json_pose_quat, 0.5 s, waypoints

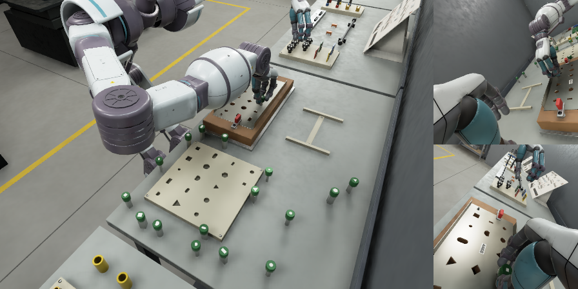R 554 119 932, -1 2 -100, 12 99 2, 13, tips 22 39 153, 34 73 155, 8 73 154. L 523 484 1028, 29 -29 -91, -64 65 -41, 50, tips 21 -23 154, 30 -93 154, 6 -93 154. Base. Camera 925 -699 1567, -41 57 -71, 82 58 0
{"right": {"position": [0.554, 0.119, 0.932], "rotation": [0.004, -0.059, -0.998, -0.010], "gripper": 0.013, "thumb": [0.022, 0.039, 0.153], "index": [0.034, 0.073, 0.155], "middle": [0.008, 0.073, 0.154]}, "left": {"position": [0.523, 0.484, 1.028], "rotation": [0.082, -0.371, 0.905, -0.193], "gripper": 0.050, "thumb": [0.021, -0.023, 0.154], "index": [0.030, -0.093, 0.154], "middle": [0.006, -0.093, 0.154]}, "base": [0.000, 0.000, 0.000]}

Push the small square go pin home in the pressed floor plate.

{"right": {"position": [0.554, 0.120, 0.931], "gripper": 0.017, "thumb": [0.022, 0.036, 0.153], "index": [0.034, 0.076, 0.155], "middle": [0.008, 0.075, 0.154]}, "left": {"position": [0.523, 0.484, 1.029], "gripper": 0.049}}
